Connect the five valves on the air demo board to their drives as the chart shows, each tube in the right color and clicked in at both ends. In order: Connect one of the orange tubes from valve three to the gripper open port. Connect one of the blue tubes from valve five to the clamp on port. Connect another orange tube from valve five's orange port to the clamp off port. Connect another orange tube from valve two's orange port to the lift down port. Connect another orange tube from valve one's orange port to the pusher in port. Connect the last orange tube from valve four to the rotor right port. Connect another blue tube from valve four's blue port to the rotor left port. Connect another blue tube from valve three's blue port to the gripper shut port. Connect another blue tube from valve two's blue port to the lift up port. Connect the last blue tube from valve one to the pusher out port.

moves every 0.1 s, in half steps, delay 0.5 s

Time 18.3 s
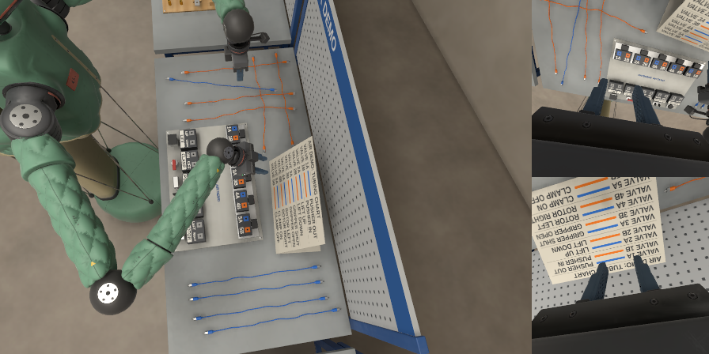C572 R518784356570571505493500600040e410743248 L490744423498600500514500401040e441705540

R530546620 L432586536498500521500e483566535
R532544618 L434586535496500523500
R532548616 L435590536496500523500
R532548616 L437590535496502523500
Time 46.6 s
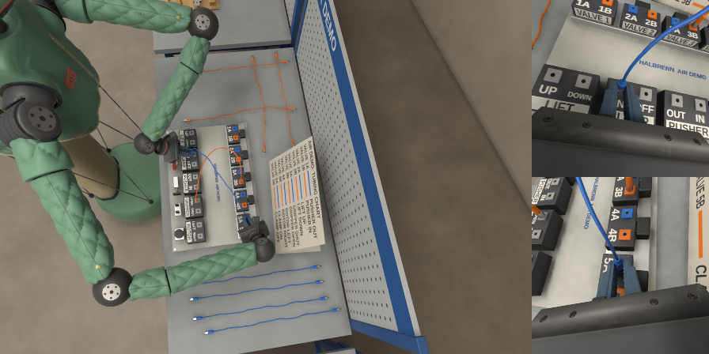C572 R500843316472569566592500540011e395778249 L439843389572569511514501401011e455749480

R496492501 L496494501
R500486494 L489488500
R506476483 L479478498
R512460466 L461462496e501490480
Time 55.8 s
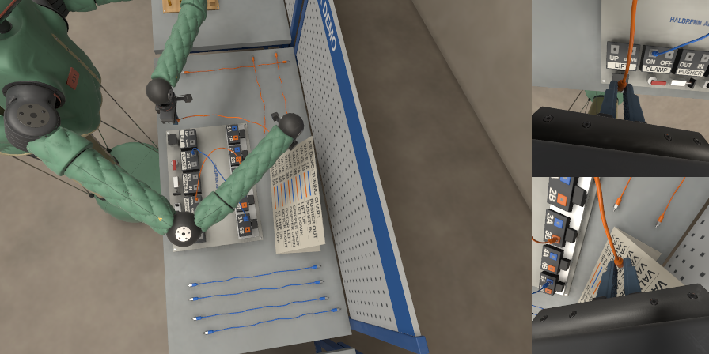C572 R534807378495600507573499569011e445778295 L427808408509600500500500400011e447741531

R461492380528528515500 L503490448497506467500
R461500377529528514500 L504498446497506467500
R461512383528526512500 L504510446498506469500
R465536390528526509500e422498447 L504534449498506469500e508506415
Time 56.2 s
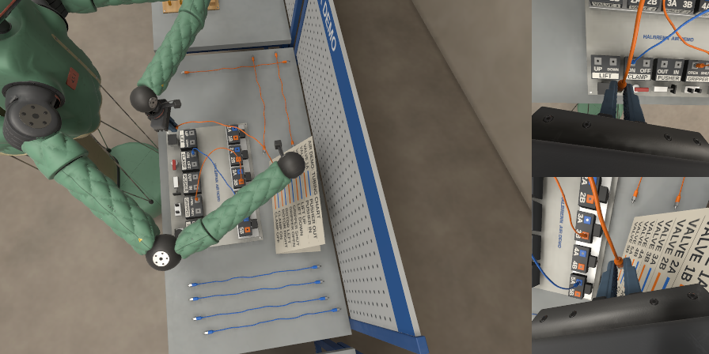C572 R526802352484595528585499552011e431778276 L428803397532595499496500400011e452734516

R468560401527526508500e429504457 L503558453498506472500e505520421
R471584423522522506500e441516473 L505582465496504476500e502540435
R473594451517516503500 L509596480498502483500e500554459
R468594475510510502500 L520594495498502489500e496550476
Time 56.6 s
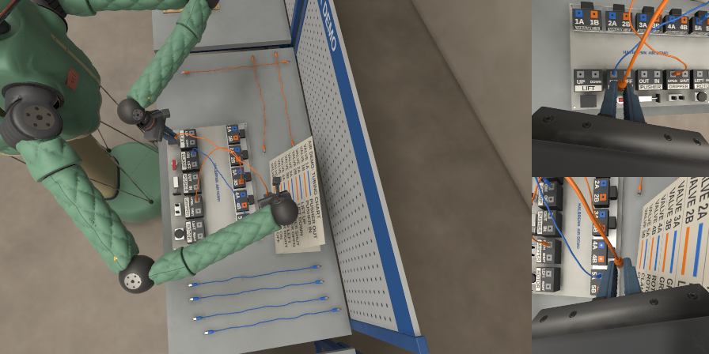C572 R519802327482585550594500534011e413776259 L429802385552585496492500400011e456731499

R462580486506506500500 L528582504499502493500e497540494
R459558492 L534560507e497528506
R456542492503502500500 L535544505e498520513
R463524496 L530524505e500508514
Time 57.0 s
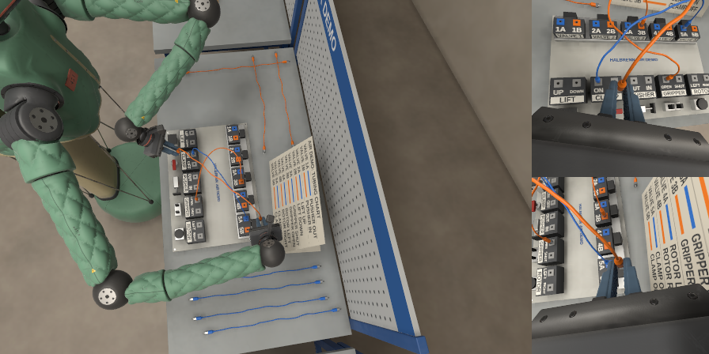C572 R512816308488574566598500518011e396775248 L430816376567574493489500401011e457734483

R472514496 L521512505e500504511
L510504505499500499500e500502506
R493498501
R497496503
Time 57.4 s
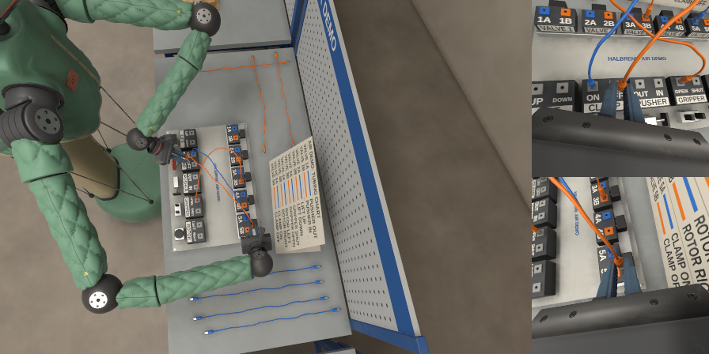C572 R505832305490571570599500514011e387778245 L437832376570571492488500401011e456743480

hold
hold
hold
R497494503
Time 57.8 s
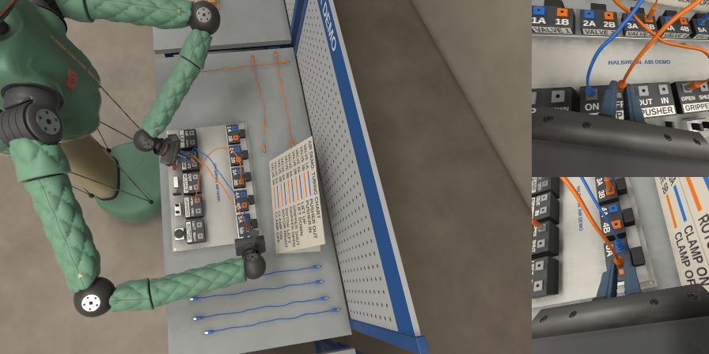C572 R501835304490570570599500514011e382777243 L441835377570571491487500401011e456744483

R497494506 L496496504
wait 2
L499498501
R496496501
R496498501 L499502501
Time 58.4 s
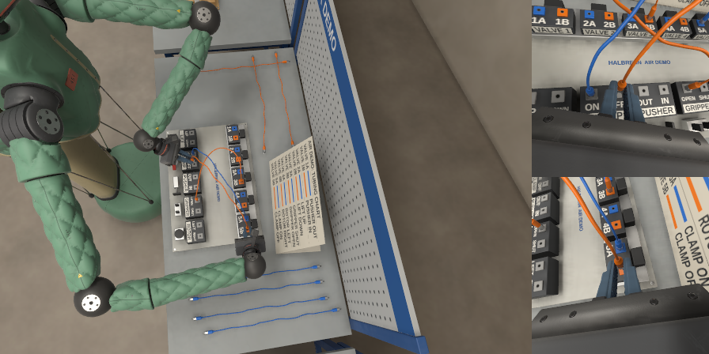C572 R501835304490570570599500514011e382777243 L441835377570571491488500401011e456744483

R497508503 L500512503500500497500
R499520501497500500500 L500522503500500494500
R499528501 L499528501
R499526501 L497528500
R497520500 L499520501
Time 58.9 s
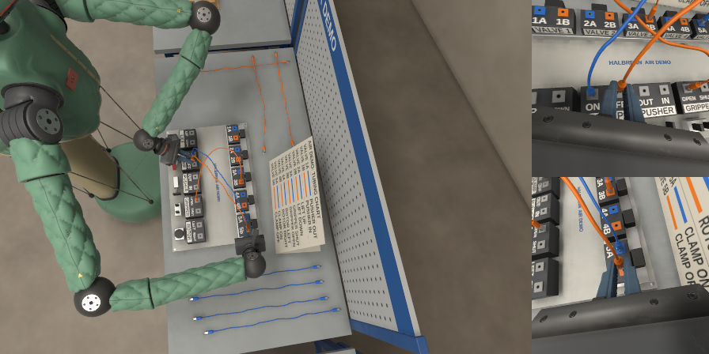C572 R501835305490570570599500514011e382777243 L441835377570571491488500401011e456744483

R496514501 L497516503
R496514501 L499514501
R497514503500500500500 L499512501
R497514503 L500510503
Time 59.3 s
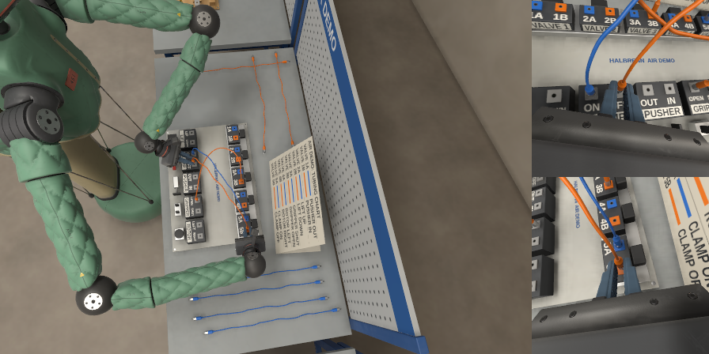C572 R501839305490571570599500514011e383778244 L441840377572569491488500401011e456747482

R497514503 L500512503
R497514503
R496516501 L499512501
R496510501 L499508501
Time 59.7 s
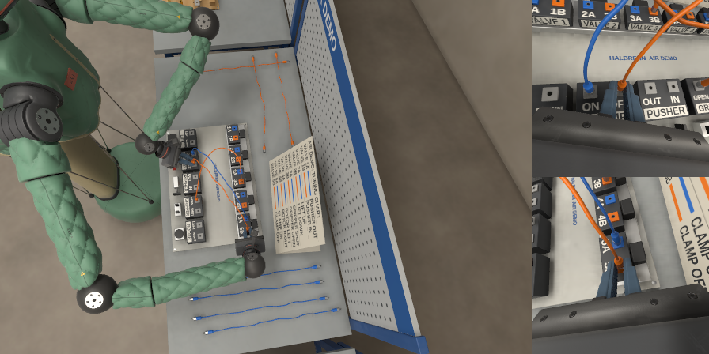C572 R501842305491571570599500514011e383780245 L441842377573568491488500401011e455750481

R496512501
R496514501 L500510503
L500512503
hold
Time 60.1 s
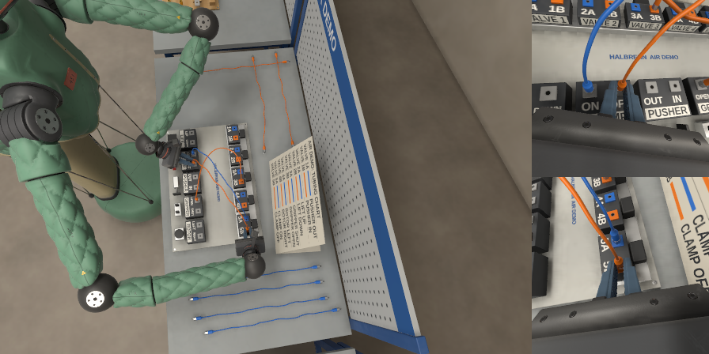C572 R501843305490570571599500514011e383782246 L441843377573568491487500401011e455751481

hold
R497506503 L500502503
R497498503 L500494503
L500492503
